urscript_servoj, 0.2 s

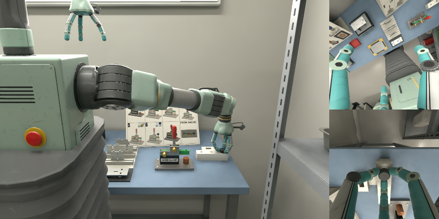R joints 62 56 -66 37 108 -93 -143, 492 -634 55, 0 0 -100, -87 50 0, 26, tips 0 -21 147, 18 10 147, -18 10 147. L joints 141 1 -108 57 -88 133 -84, 453 -11 584, 0 0 -100, 0 -100 0, 142, tips 0 82 147, 71 -41 147, -71 -41 147. Torso joints 475. Base. Camera -512 -348 554, 96 0 -28, 0 -100 0
servoj([1.0898, 0.9819, -1.1598, 0.6508, 1.8922, -1.6268, -2.5016]) # right
rq_move(209) # right
set_thumb([0.000, -0.021, 0.147]) # right
set_index([0.018, 0.010, 0.147]) # right
set_middle([-0.018, 0.010, 0.147]) # right
servoj([2.4535, 0.0190, -1.8894, 0.9974, -1.5393, 2.3225, -1.4724]) # left
rq_move(0) # left
set_thumb([0.000, 0.082, 0.147]) # left
set_index([0.071, -0.041, 0.147]) # left
set_middle([-0.071, -0.041, 0.147]) # left
set_torso([0.475])
set_base([0.000, 0.000, 0.0000])

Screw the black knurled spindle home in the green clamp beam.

servoj([1.0959, 0.9860, -1.1596, 0.6562, 1.8938, -1.6367, -2.4955]) # right
rq_move(241) # right
set_thumb([0.000, -0.010, 0.143]) # right
set_index([0.004, 0.002, 0.141]) # right
set_middle([-0.007, 0.004, 0.141]) # right
set_base([0.000, 0.000, -0.0003])
